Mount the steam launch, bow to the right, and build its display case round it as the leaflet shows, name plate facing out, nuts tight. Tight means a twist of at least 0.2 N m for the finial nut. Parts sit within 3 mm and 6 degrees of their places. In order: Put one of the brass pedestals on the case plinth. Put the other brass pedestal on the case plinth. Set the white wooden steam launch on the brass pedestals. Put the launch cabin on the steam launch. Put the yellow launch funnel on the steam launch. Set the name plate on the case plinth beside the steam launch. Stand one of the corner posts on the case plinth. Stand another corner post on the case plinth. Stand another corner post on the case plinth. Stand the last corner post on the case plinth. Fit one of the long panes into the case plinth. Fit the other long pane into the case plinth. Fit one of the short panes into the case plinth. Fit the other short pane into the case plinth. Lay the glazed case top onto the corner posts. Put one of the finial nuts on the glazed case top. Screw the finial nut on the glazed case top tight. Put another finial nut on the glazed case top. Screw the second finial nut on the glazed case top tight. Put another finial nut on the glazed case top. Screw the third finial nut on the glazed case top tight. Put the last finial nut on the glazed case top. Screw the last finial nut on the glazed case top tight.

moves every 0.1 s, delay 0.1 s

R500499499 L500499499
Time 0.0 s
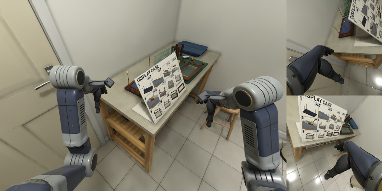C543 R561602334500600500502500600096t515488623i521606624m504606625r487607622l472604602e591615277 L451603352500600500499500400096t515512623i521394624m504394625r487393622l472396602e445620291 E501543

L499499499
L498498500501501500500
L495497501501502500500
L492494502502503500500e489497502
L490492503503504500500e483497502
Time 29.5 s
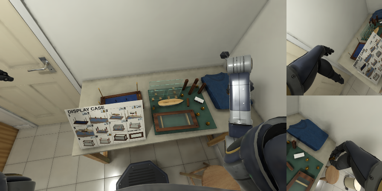C556 R610631344499600500598501520004t515536624i524555625m506555626r490541560l479540554e585621272 L386580304508598520464521409096t515512623i521394624m504394625r487393622l472396602e380591219 E491556

hold
B503497504
B511489517
Rt499504499i499497499m500497498r500500499l500500499 B522478535
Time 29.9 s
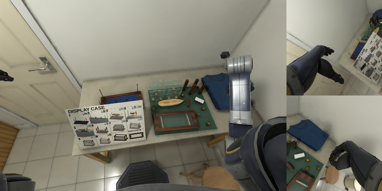C556 R611631344500600500598500520004t515536624i524555625m506555626r490541560l479540554e586621272 L386580304508598520464521409096t515512623i521394624m504394625r487393622l472396602e380591220 E491556

B531470549
B537465556
B538465557
B533469551
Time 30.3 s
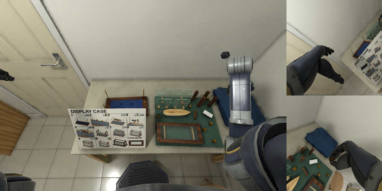C556 R611631344499600500598501520004t515536624i523555625m506555625r490541559l479540553e584621268 L386580304508598520464521409096t515512623i521394624m504394625r487393622l472396602e378591220 E491556

R496497497 B524477538
B513487521
hold
hold
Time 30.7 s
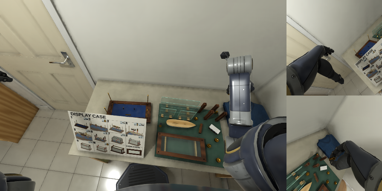C557 R609632342499600499598501520004t515536624i523555625m506555625r490541559l479540553e584621269 L385580302507598519464520409096t515512623i521394624m504394625r487393622l472396602e379591216 E491556

hold
hold
hold
hold
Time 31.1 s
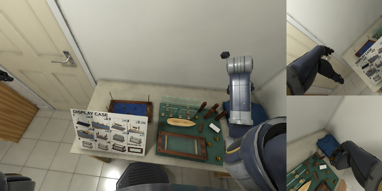C556 R611630344500600500598500520004t515536624i523555625m506555625r490541559l479540553e586621273 L386580304508598520464521409096t515512623i521394624m504394625r487393622l472396602e381591221 E491556

hold
hold
hold
hold
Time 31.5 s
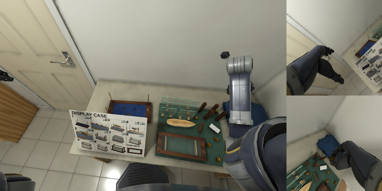C556 R610631344499600500598501520004t515536624i523555625m506555625r490541559l479540553e585621271 L386580303508598520464521409096t515512623i521394624m504394625r487393622l472396602e380591219 E491556

R500501500 L500501499
R501506501e500505501 L501506501e499505501
R501512500e501512501 L502512501e499512501
R501518499e501518500 L501517499e499518501
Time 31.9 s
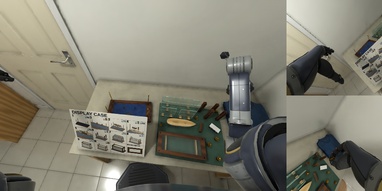C556 R610631344499600500598501520004t515536624i523555625m506555625r490541559l479540553e585620272 L386580304508598520464521409096t515512623i521394624m504394625r487393622l472396602e380590219 E491556

R500521498e499521499 L500521498e500521500
R500525498e497523498 L500525498e502525500
R500523499e498522499 L501523498e501523500
R501520499e500520500 L501520499e500520501
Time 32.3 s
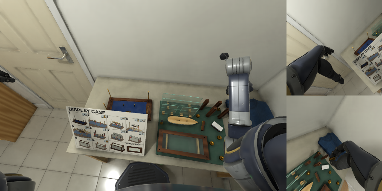C556 R610633344499600500598501520004t515536624i523555625m506555625r490541559l479540553e585620271 L386582304508598520464521409096t515512623i521394624m504394625r487393622l472396602e381591219 E491556

R501519499e500519500 L501519499e499519501
R501520499e500519500 L501519499e500519501
R500518499e501519501 L500518499e499518501
R500519499e500520501 L500519499e500520501
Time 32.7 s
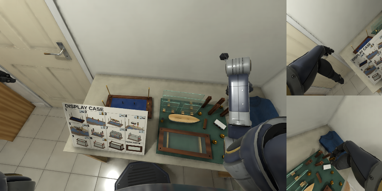C556 R610633344499600500598501520004t515536624i523555625m506555625r490541559l479540553e585621271 L386582304508598520464521409096t515512623i521394624m504394625r487393622l472396602e381591219 E491556

R500520499e500520500 L501520498e500520500
R500519499e500519501 L501519498e499519500
R501519499e500519501 L500518499e499519501
R501518499e501519501 L500518499e499518501
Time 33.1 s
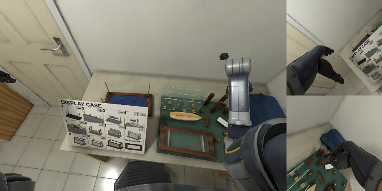C556 R610633344499600500598501520004t515536624i523555625m506555625r490541559l479540553e585622271 L386582304508598520464521409096t515512623i521394624m504394625r487393622l472396602e381592219 E491556

R500519499e501519501 L501519499e499519501
R500518499e501519501 L501518499e499519501
R501514499e502518503 L501514499e497515501
R501508499e502512503 L500508499e497509501
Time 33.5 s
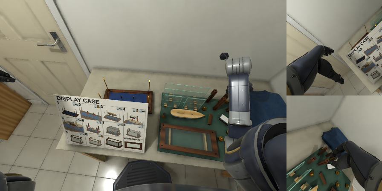C556 R610632344499600500598501520004t515536624i523555625m506555625r490541559l479540553e585620271 L386581304508598520464521409096t515512623i521394624m504394625r487393622l472396602e381591219 E491556

hold
hold
hold
hold
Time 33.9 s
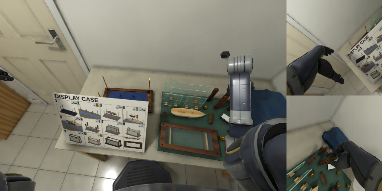C556 R610631344499600500598501520004t515536624i523555625m506555625r490541559l479540553e585621272 L386580304508598520464521409096t515512623i521394624m504394625r487393622l472396602e380590219 E491556

hold
R495501499500496500500
R489501499500492500500
R481500499500486500500
R473499499499480500500
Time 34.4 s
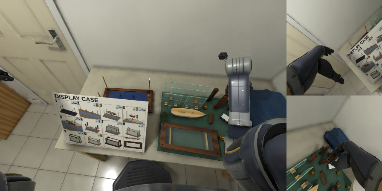C556 R608631344499600500597501526004t515536624i523555625m506555625r490541559l479540553e584622271 L386580304508598520464521409096t515512623i521394624m504394625r487393622l472396602e380591219 E491556

R466499500499475500500
R462498501499472500500e495505491
R460497502498472500500
R459496504498472500500t499506498m500498499
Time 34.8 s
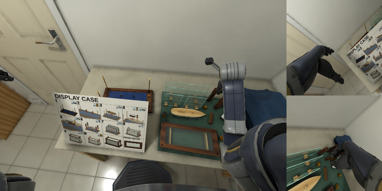C556 R596631344500600498584501554004t515536624i523555625m506555625r490541559l479540553e581625266 L386580304508598520464521409096t515512623i521394624m504394625r487393622l472396602e380591219 E491556

R457494505497472500500
R455493505497473499500
R453492506498473499500e507493514
R452491508498472499500
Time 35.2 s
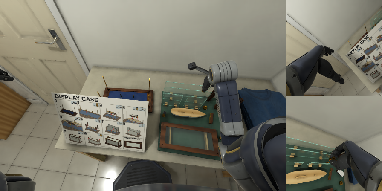C556 R574628346503600494549503587004t514536624i523555625m506555625r490541559l479540553e581624269 L386580304508598520464521409096t515512623i521394624m504394625r487393622l472396602e380590220 E491556

R451491508498473498500
R449492509498473498500
R447492510498473499500
R446493510499474500500e498486530
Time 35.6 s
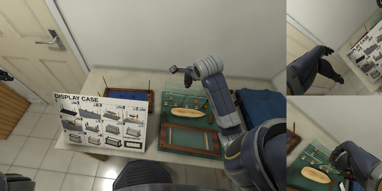C556 R552624350510599494508506600004t514536624i523555625m506555625r490541559l479540553e583620279 L386580304508598520464521409096t515512623i521394624m504394625r487393622l472396602e380590219 E491556

R446495509500474501500e496486527
R447498509501473501500e492489525
R446502509501473502500e489491523
R446506508500474503500e487492520
